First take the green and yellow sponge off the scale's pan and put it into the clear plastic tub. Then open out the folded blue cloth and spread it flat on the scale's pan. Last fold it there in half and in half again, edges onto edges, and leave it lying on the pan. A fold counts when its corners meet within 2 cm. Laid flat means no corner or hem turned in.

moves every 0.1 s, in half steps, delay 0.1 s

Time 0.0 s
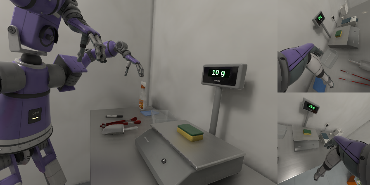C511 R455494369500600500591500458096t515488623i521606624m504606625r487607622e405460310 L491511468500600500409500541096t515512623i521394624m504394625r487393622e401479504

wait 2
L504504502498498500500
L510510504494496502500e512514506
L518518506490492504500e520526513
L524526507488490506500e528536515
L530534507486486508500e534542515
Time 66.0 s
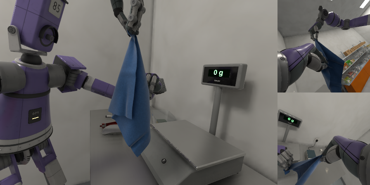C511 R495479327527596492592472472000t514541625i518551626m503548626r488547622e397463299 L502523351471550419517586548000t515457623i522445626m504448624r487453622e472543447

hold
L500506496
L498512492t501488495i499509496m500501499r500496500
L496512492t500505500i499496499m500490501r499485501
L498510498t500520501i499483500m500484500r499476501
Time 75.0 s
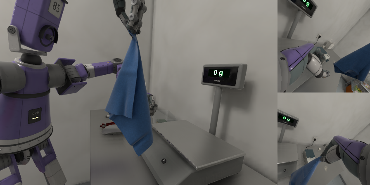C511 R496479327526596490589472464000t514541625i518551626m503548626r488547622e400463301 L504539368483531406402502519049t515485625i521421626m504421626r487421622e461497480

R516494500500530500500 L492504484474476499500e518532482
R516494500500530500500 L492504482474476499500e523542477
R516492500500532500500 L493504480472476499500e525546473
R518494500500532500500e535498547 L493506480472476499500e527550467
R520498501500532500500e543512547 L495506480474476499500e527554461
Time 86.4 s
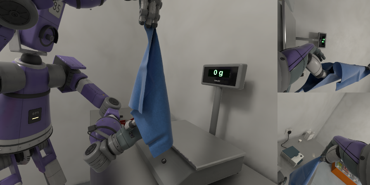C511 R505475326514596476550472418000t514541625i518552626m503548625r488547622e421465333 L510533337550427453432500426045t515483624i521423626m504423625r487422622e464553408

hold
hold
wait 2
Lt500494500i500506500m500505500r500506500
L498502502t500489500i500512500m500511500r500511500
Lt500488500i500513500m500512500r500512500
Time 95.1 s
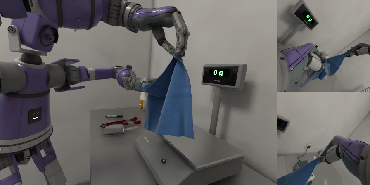C511 R524491329545587478577450461000t514541625i518551626m503548625r488547622e418474311 L512517366493510401400503507000t515457623i522446626m504449624r487453622e462506483

R522514513496486490500e504514492 L513480528530518499500
R520518513496486492500 L513482528528512499500
R514510508498490494500 L509484520520504495500
R510508506498492496500 L504486514514504494500
R510510506498492496500 L506490514514502494500e490484504
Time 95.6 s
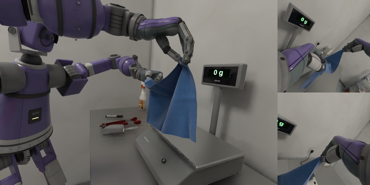C511 R529495332552583481578445471000t514541625i518551626m503548625r488547622e420477310 L514514373484531406402502518000t515457623i522446626m504449624r487453622e456488483

R512510506498492494500 L510492516514498492500e490490506
R514510506498492494500 L511492520516492490500e488490508
R512510508498492496500 L507490520514490488500e488494510
R512506508498492494500 L506488518512490486500e488496512
R514510510498490494500 L509488520514488484500e492506512
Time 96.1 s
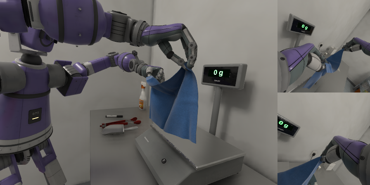C511 R532497334557581484577441477000t514541625i518551626m503548625r488547622e420480309 L516512378489544411401507516000t515457623i522446626m504449624r487453622e453485484

R520514513498486492500 L513484526519484480500e492518518
R524516513498484490500 L515482532523480477500e493530522
R522514513498484490500 L517482534525480475500e498532518
R522514513498484488500 L515486532523480475500e500530514
R522514515500484488500 L513490528519478476500e502528510
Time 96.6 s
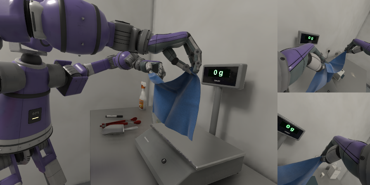C511 R537500338564576490575435488000t514541625i518551626m503548625r488547622e422484308 L520508386511559420403523503000t515457623i522446626m504449624r487453622e451490489

R522514515500484490500 L511492524517476476500e506526504
R522510515498484490500 L511494520513474474500e510524498
R522510513498484488500 L510496518511474474500e512524496
R522514513500484488500 L510498518511474474500e514520492
R518512510500486490500 L510498518511472474500e514512490
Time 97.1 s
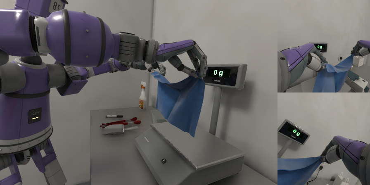C511 R543503342572569499569428499000t514541625i518551626m503548625r488547622e425491307 L524506393542564435412545487000t515457623i522446626m504449624r487453622e453497490

R512508508500490494500 L510498516511474476500
R510508506500492496500 L508500512509478480500
R510502506500492494500 L506500510506484484500
R508506504 L504502506504490490500
R504504502500498498500
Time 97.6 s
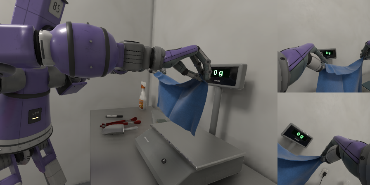C511 R547505345576565506564424505000t514541625i518551626m503548625r488547622e427497308 L527506398566558452427563474000t515457623i522446626m504449624r487453622e456498487

L500500500
hold
hold
hold
hold
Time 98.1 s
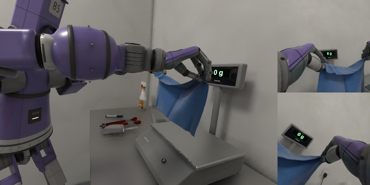C511 R547506345577564507564423506000t514541625i518551626m503548625r488547622e427498308 L528506398568557454428564474000t515457623i522446626m504449624r487453622e457498486

hold
hold
hold
hold
hold
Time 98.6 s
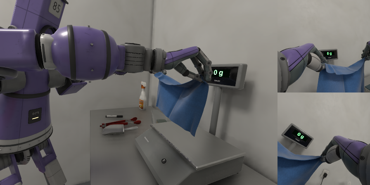C511 R547506345577564507564423506000t514541625i518551626m503548625r488547622e427498308 L528506398568557454428564474000t515457623i522446626m504449624r487453622e457498486

hold
hold
hold
R500498500 L500498500
R500496502
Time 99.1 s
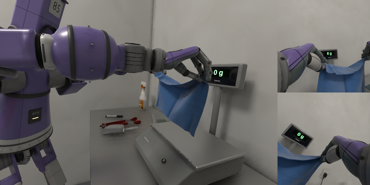C511 R547506345577564507564423506000t514541625i518551626m503548625r488547622e427498308 L528506398568557454428564474000t515457623i522446626m504449624r487453622e457498486

R500496502e500500498 L500496500e502508500
Re502504494 Le504516498
Re502508494 Le504524500
R498492500e500506494 Le504528498
Re500506496 Le506530498
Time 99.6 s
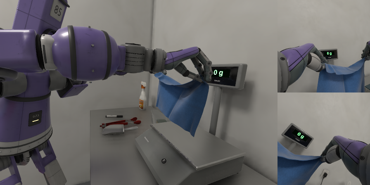C511 R548506345576564507564423506000t514541625i518551626m503548625r488547622e428499307 L528506398568557454428564474000t515457623i522446626m504449624r487453622e457501486

Re502512498 Le506530498
R500492500e500506500 Le504526496
Re502514502 Le506532496
Re500512504 Le506532494
R500496502e500512506 Le506530494
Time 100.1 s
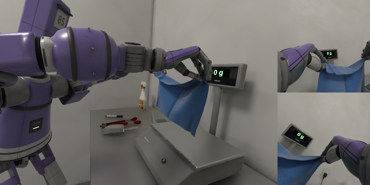C511 R547505345576564507564423506000t514541625i518551626m503548625r488547622e428501307 L528506398568557454428564474000t515457623i522446626m504449624r487453622e459509486

R500500502e500514506 L500500500e506528494
R500500500e498512506 Le504526494
R500502498e498514508 Le504526492
Re498514508 L500500500e504524492
R500500500e500512506 Le504518494
